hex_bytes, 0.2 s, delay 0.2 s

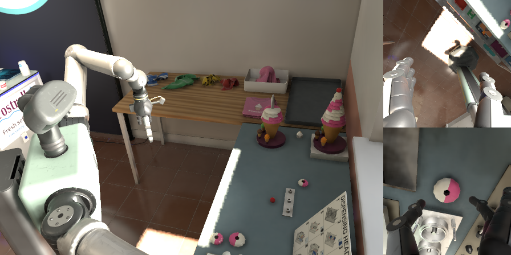R 183 1051 365, 0 100 -1, 0 -1 -100, 89, tips 0 -54 145, 23 102 129, 0 52 147, -23 103 129. L -263 744 1136, 0 100 0, 28 0 -96, 126, tips 0 76 145, 23 -74 147, 0 -74 147, -23 -74 147. Base. Camera 1902, -5 55 83, 100 10 0

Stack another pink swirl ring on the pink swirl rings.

7FE8079118008008004C6800800800800800800800800800800800800800800800800800800000800800800800800800800800800800800800800800800
